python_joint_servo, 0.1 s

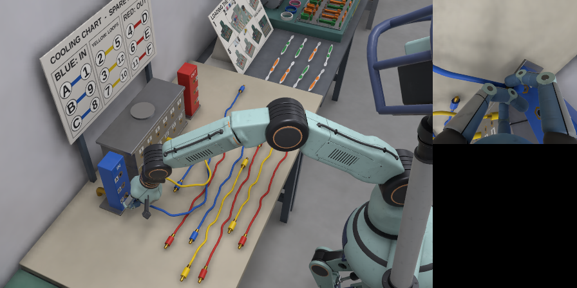R joints -24 46 64 -18 44 34, 651 263 907, 36 0 -93, 93 0 36, 16, tips 0 28 101, 10 3 128, -9 2 128. Torso joints 240. Base. Camera 89 896 2014, 30 -63 -72, -91 -42 -1
arm.servo_j([-0.426, 0.799, 1.109, -0.306, 0.763, 0.595])
arm.gripper.move(0.016)
arm.move_thumb(0.000, 0.028, 0.101)
arm.move_index(0.010, 0.003, 0.128)
arm.move_middle(-0.009, 0.002, 0.128)
torso.move(0.240)
base.move(0.000, 0.000, 0.000)

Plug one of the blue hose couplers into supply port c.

arm.servo_j([-0.421, 0.809, 1.093, -0.300, 0.767, 0.585])
arm.gripper.move(0.013)
arm.move_index(-0.008, 0.002, 0.116)
arm.move_middle(0.008, 0.002, 0.116)
